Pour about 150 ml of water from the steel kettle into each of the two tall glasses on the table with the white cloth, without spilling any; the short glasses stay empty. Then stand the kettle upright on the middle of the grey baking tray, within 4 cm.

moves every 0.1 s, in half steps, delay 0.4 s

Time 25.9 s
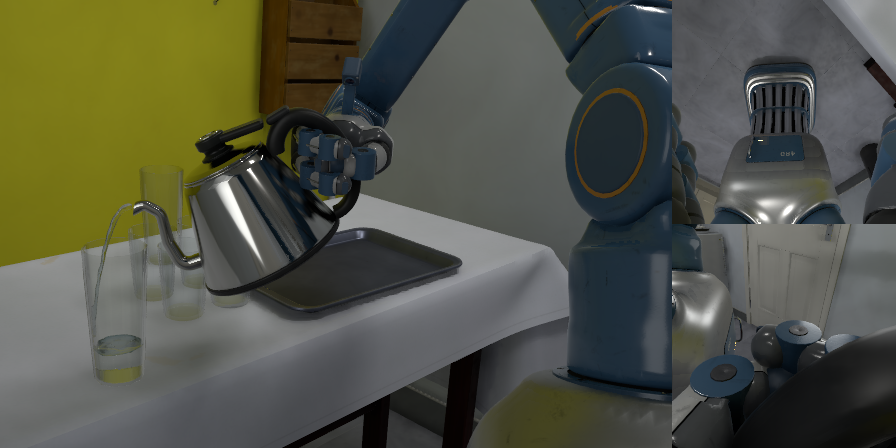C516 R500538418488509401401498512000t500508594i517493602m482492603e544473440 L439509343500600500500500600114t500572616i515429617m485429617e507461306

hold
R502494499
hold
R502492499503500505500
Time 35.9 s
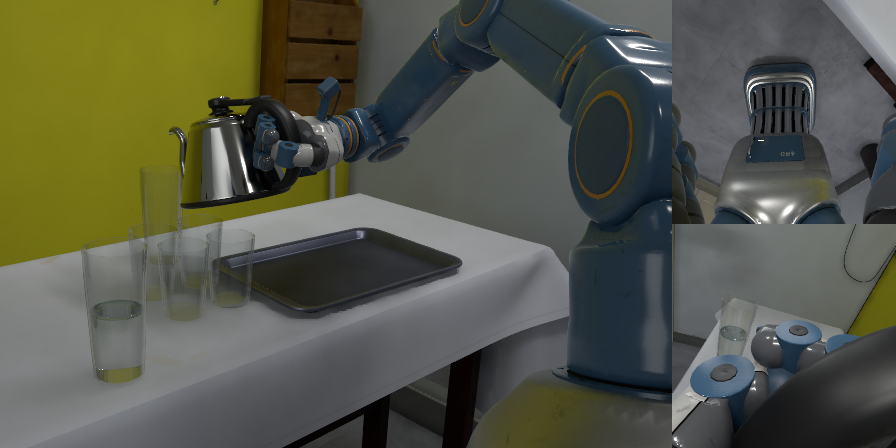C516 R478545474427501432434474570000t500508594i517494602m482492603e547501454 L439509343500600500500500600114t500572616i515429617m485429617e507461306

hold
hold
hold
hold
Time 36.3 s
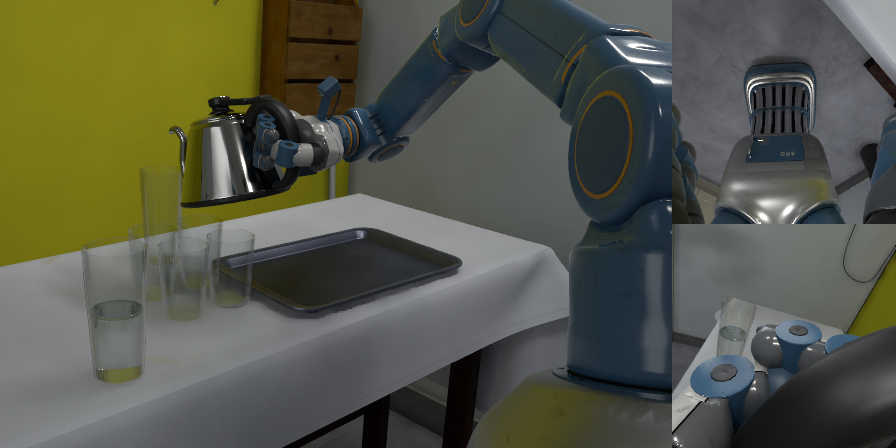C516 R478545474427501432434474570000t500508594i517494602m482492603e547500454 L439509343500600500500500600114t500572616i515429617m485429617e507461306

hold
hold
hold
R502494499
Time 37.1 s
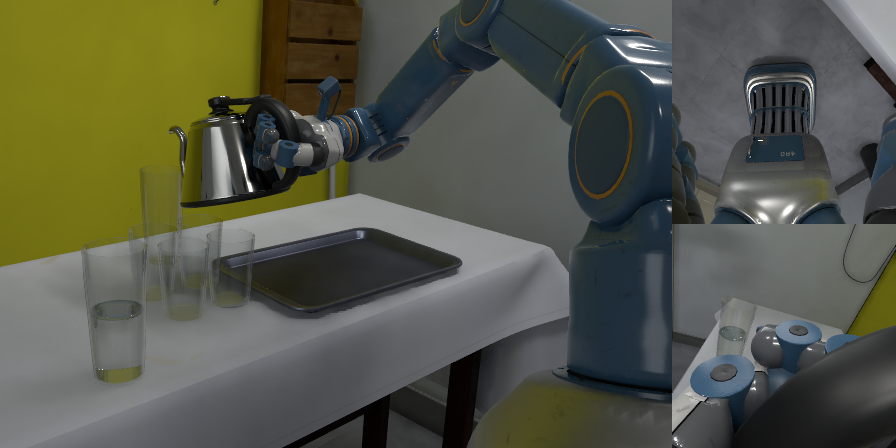C516 R478545474427501432434474570000t500508594i517494602m482492603e547500454 L439509343500600500500500600114t500572616i515429617m485429617e507461306

R500488500508500497500
R502486499506500498500
R502482499503500498500
R500480500501500494500
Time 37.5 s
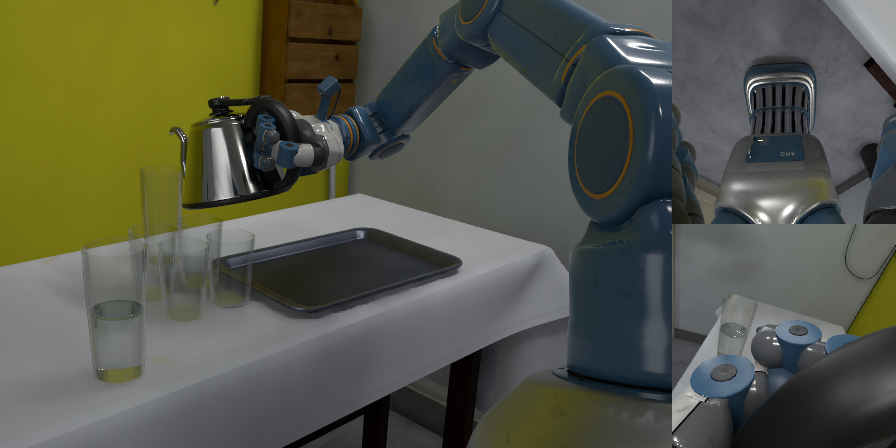C516 R478545474427504432433474570000t500508594i517494602m482492603e547500454 L439509343500600500500500600114t500572616i515429617m485429617e507461306

R498478501501502492500
R497476502501502492500
R497476502500500493500
R497476502499500491500
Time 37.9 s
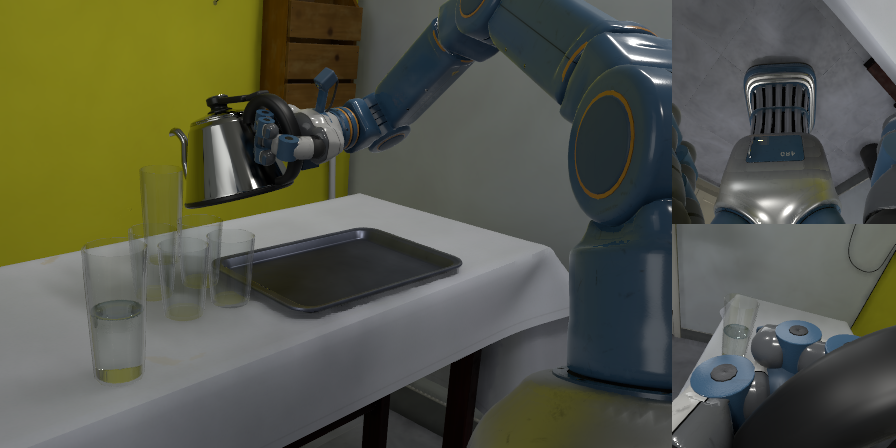C516 R478543474427506431432479570000t500508594i517494602m482492603e547498454 L439509343500600500500500600114t500572616i515429617m485429617e507461306

R497476502499500491500
R496476501500500493500
R497478502501500492500
R498480504501500492500
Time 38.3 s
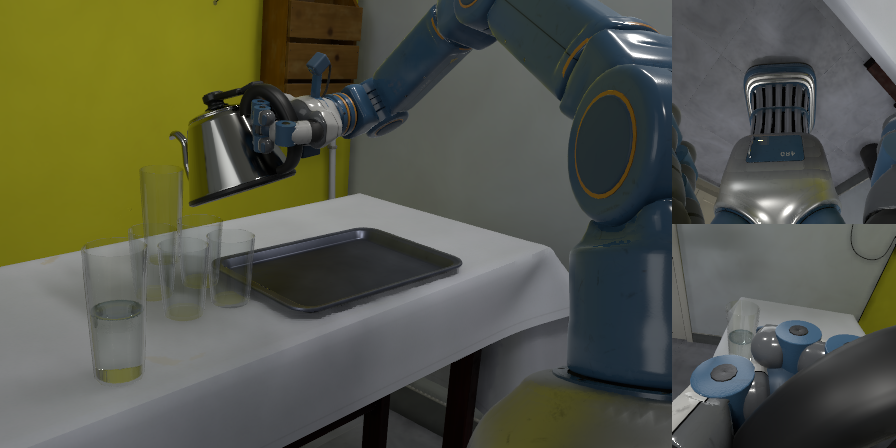C516 R477539475428509432431489572000t500508594i517494602m482492603e546495453 L439509343500600500500500600114t500572616i515429617m485429617e507461306

R497484502502500496500
R498488501504500499500
R498488501504500499500
hold
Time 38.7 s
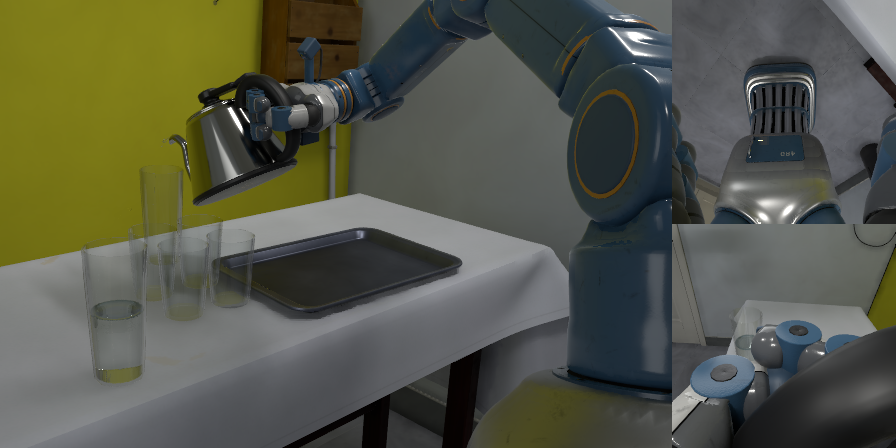C516 R476536476429512431430499572000t500508594i517494602m482492603e545494452 L439509343500600500500500600114t500572616i515429617m485429617e507461306

R502490499506500501500
R502492499
hold
R500492500506500501500
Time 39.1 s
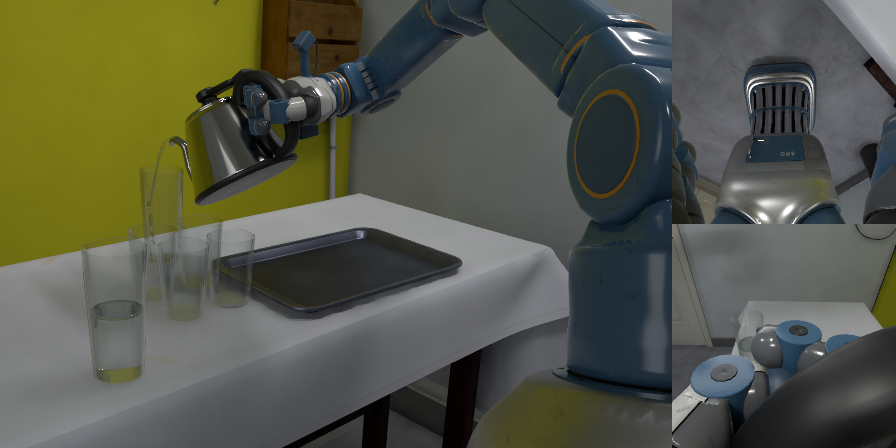C516 R475534476429513431430504572000t500509594i517494602m482492603e544493451 L439509343500600500500500600114t500572616i515429617m485429617e507461306

hold
hold
hold
R502492499
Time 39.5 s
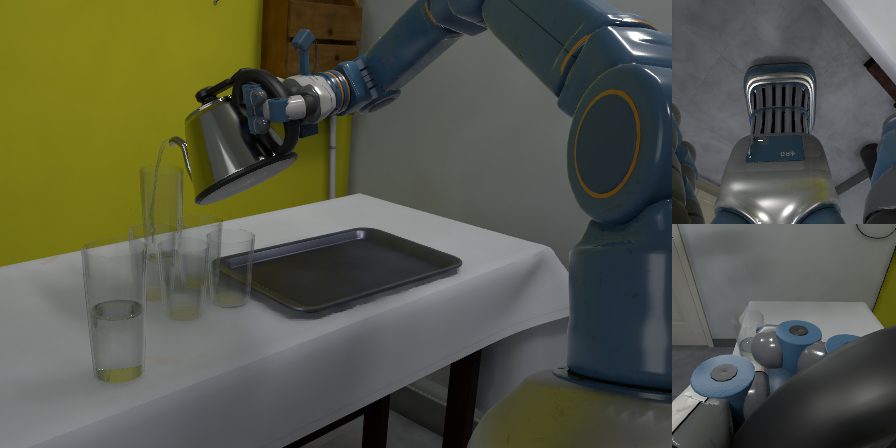C516 R475534476429513430430505572000t500509594i517494602m482492603e544493451 L439509343500600500500500600114t500572616i515429617m485429617e507461306

hold
R502492499506502501500
hold
hold
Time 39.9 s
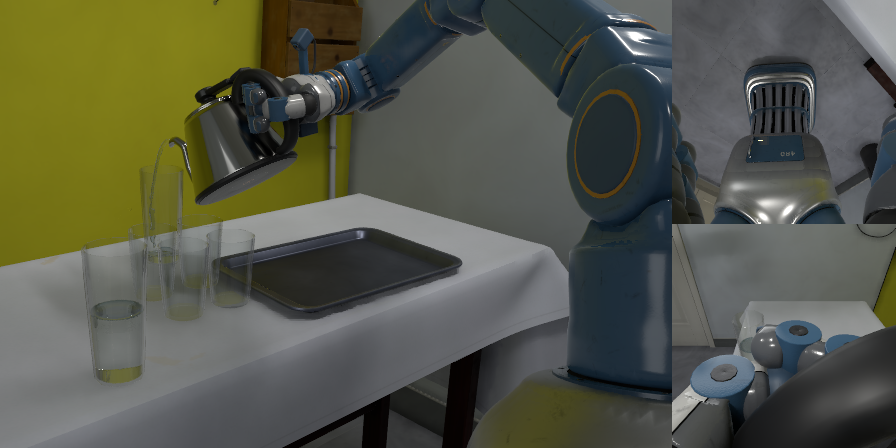C516 R475534477429513430430505572000t500509594i517494602m482492603e544493451 L439509343500600500500500600114t500572616i515429617m485429617e507461306

hold
hold
hold
R502492499
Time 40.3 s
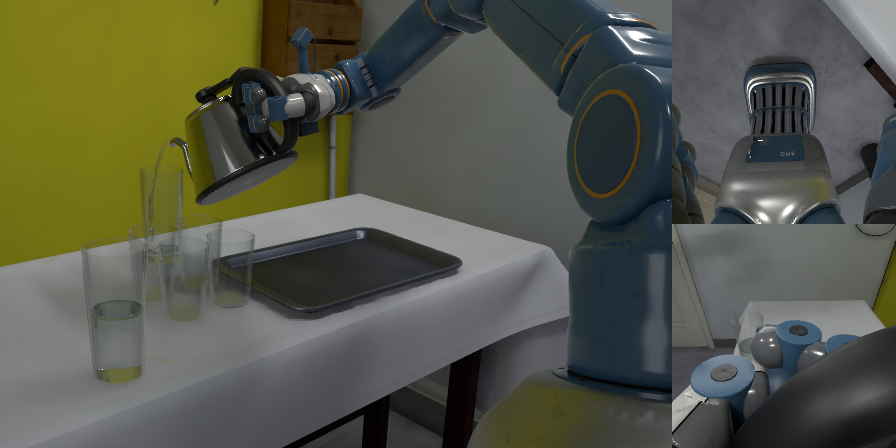C516 R474534476429513431431506572000t500509594i517494602m482492603e544493451 L439509343500600500500500600114t500572616i515429617m485429617e507461306

hold
R502492499506500501500
hold
hold
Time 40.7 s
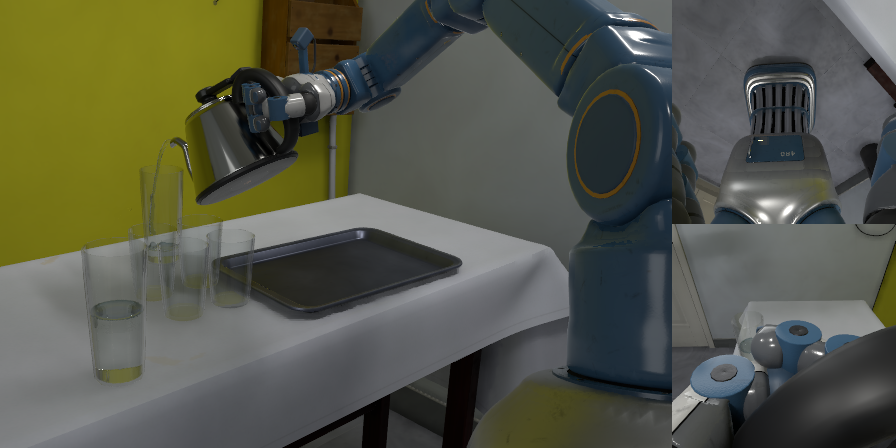C516 R475534476429513431431506572000t500509594i517494602m482492603e544493451 L439509343500600500500500600114t500572616i515429617m485429617e507461306

hold
hold
hold
R500494500
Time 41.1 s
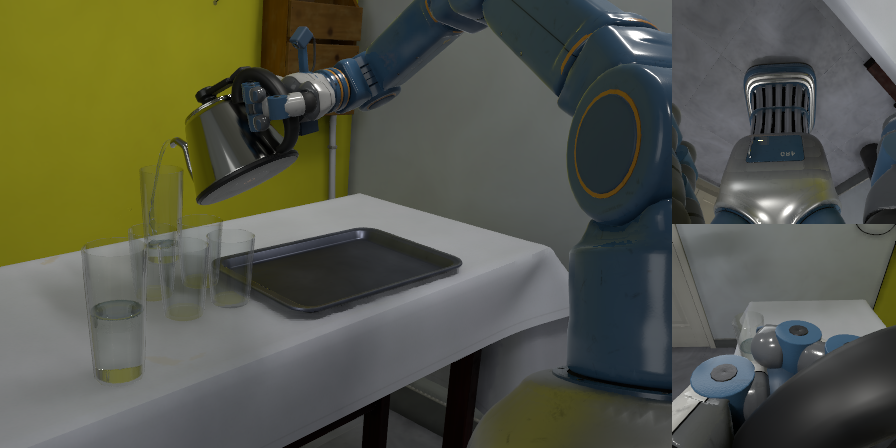C516 R474533476429514431431507572000t500509594i517493602m482492603e544493451 L439509343500600500500500600114t500572616i515429617m485429617e507461306

hold
R502492499
R502492499506500501500
hold
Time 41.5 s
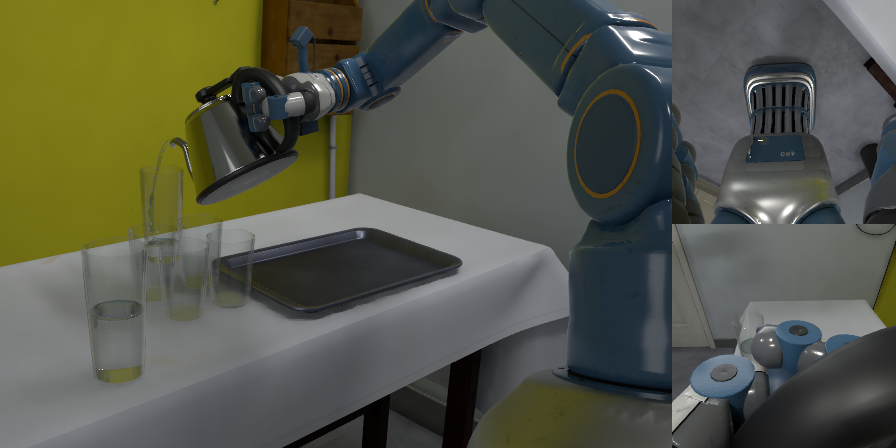C516 R474533477429514431431507572000t500509594i517494602m482492603e544493451 L439509343500600500500500600114t500572616i515429617m485429617e507461306

hold
hold
hold
hold
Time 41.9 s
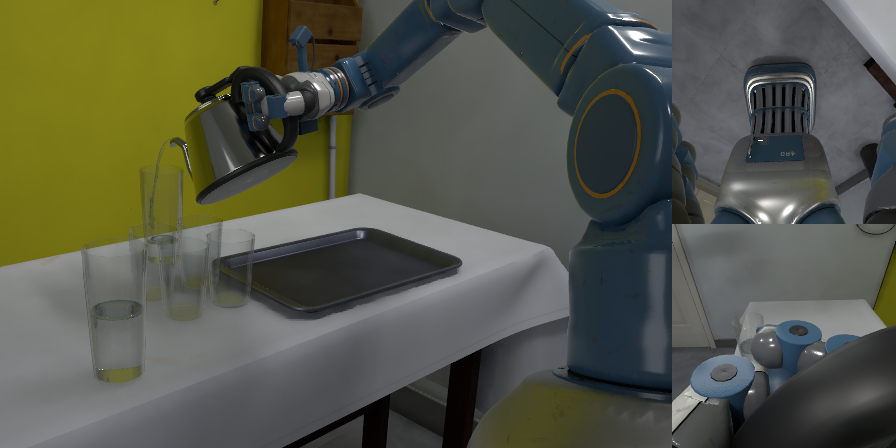C516 R474533477429514431431507572000t500509594i517493602m482492603e544493451 L439509343500600500500500600114t500572616i515429617m485429617e507461306

R502492499
hold
hold
R502494499504500502500
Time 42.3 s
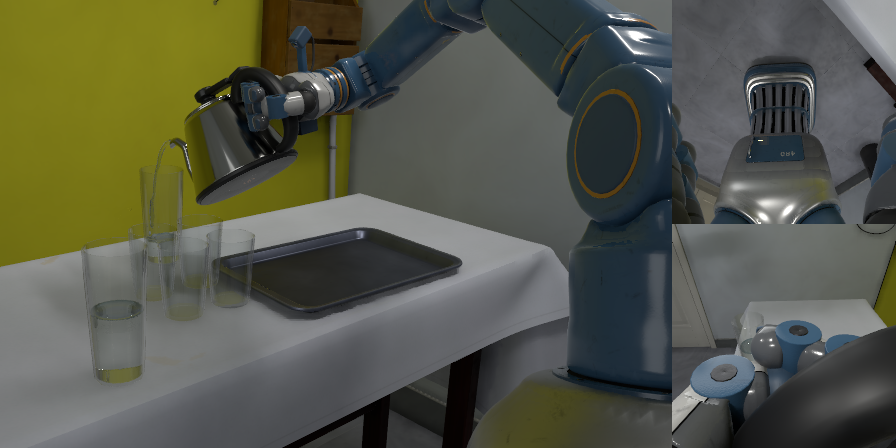C516 R474533477429514431431507572000t500509594i517493602m482492603e544493451 L439509343500600500500500600114t500572616i515429617m485429617e507461306

hold
hold
R503492500
hold
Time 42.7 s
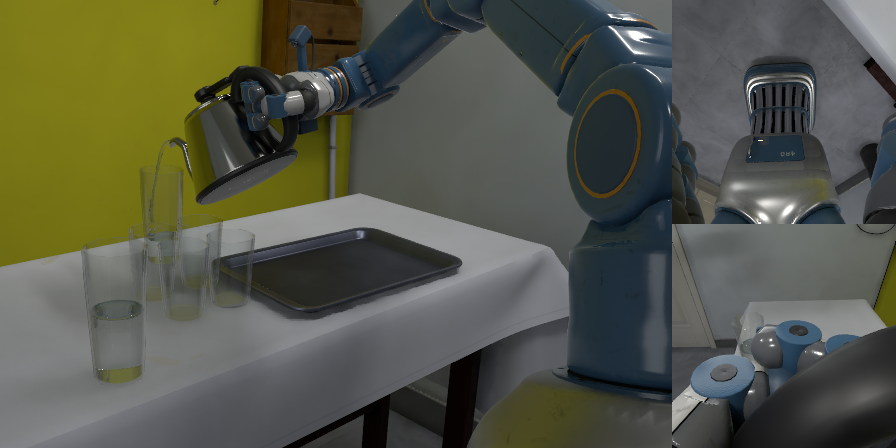C516 R474533477429514431431507572000t500509594i517493602m482492603e544493451 L439509343500600500500500600114t500572616i515429617m485429617e507461306

hold
hold
R502492499506500501500
hold
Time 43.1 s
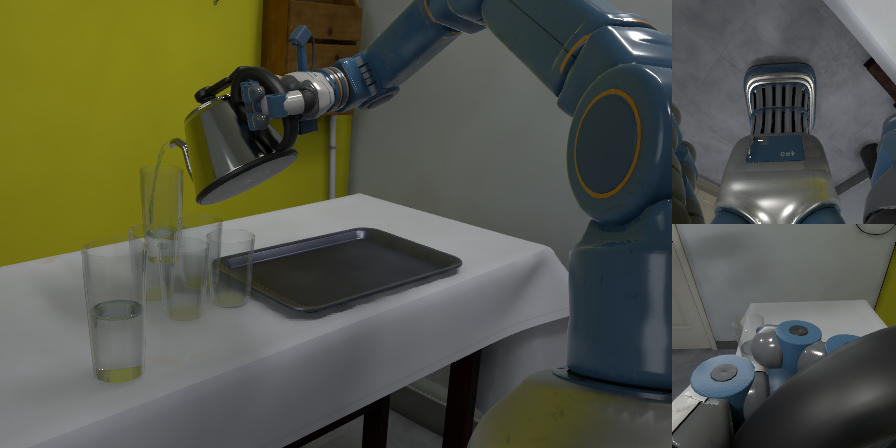C516 R474533477429513431431508572000t500509594i517493602m482492603e544493451 L439509343500600500500500600114t500572616i515429617m485429617e507461306

hold
R500494500
hold
hold
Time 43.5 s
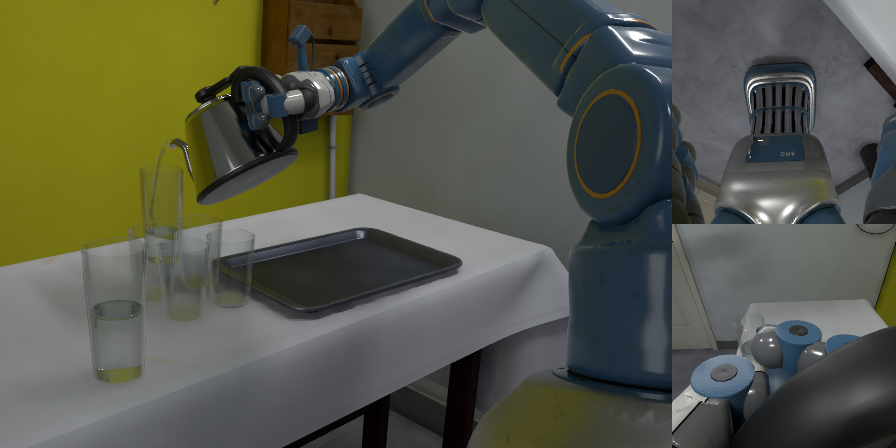C516 R474533477429513431431509572000t500509594i517493602m482492603e544493451 L439509343500600500500500600114t500572616i515429617m485429617e507461306

hold
hold
R502492499506500501500
hold
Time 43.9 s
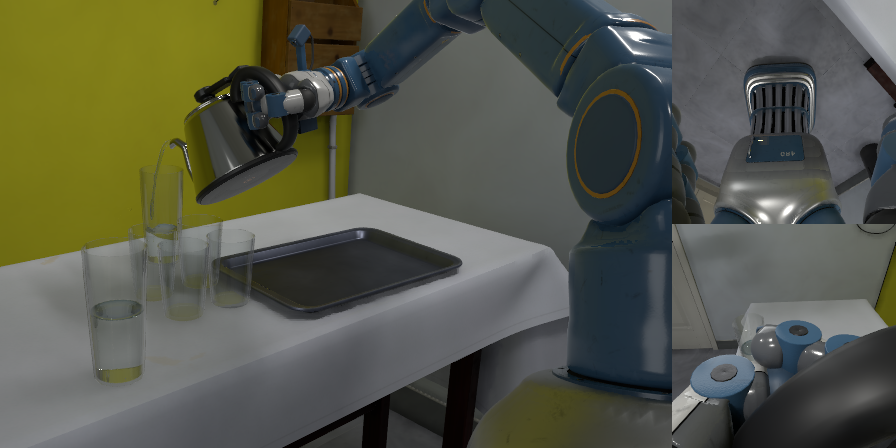C516 R474533477429513431431509572000t500509594i517493602m482492603e544493451 L439509343500600500500500600114t500572616i515429617m485429617e507461306

hold
hold
hold
hold
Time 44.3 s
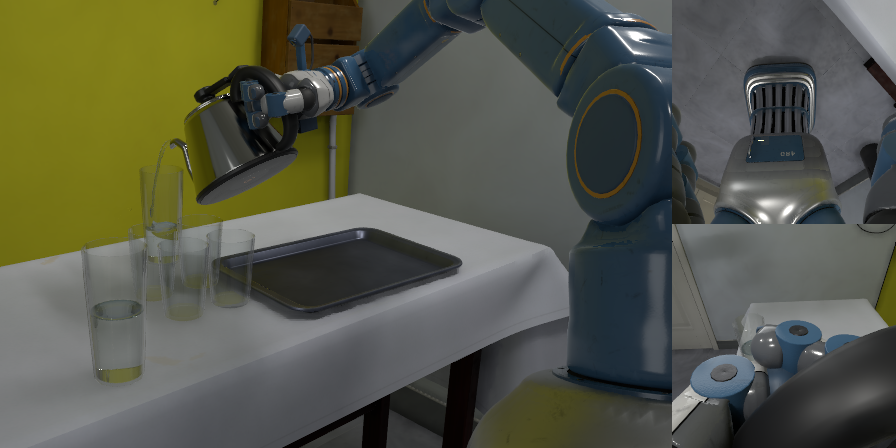C516 R474533477429514431431509572000t500509594i517493602m482492603e544493451 L439509343500600500500500600114t500572616i515429617m485429617e507461306

hold
R502494499506500501500
hold
hold
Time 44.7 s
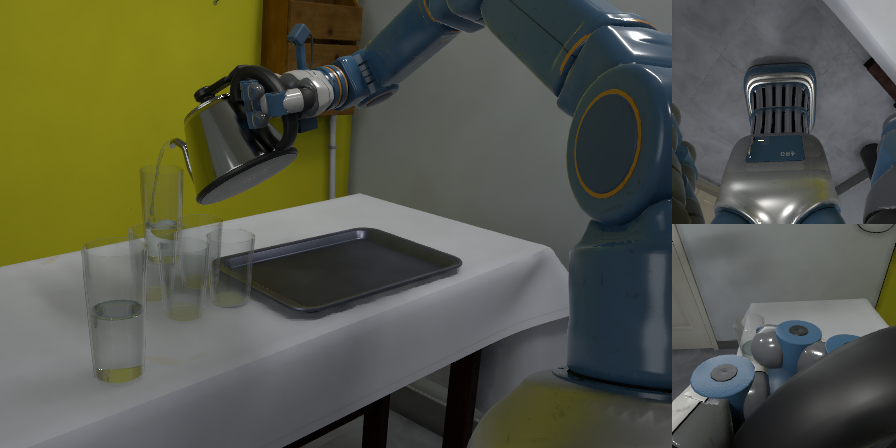C516 R474533477429514431431509572000t500509594i517493602m482492603e544493451 L439509343500600500500500600114t500572616i515429617m485429617e507461306

hold
hold
hold
R500492500
